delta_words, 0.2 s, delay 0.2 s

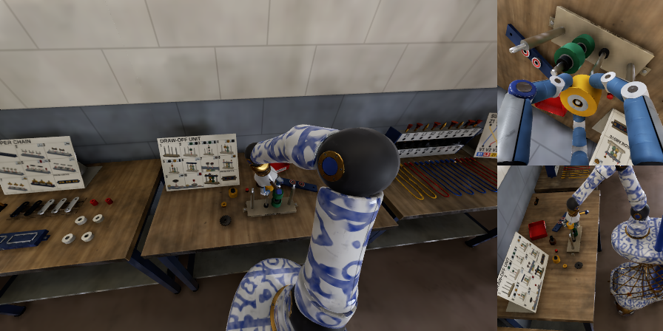R 97 569 472, 29 93 23, -96 28 7, 41, tips 0 -19 146, 16 12 147, -41 22 150. Base. Camera 1621, 0 68 73, 100 0 0

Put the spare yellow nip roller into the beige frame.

R down 9 tipaway 0 close 15t500502499i494500498m513494498 B500500500
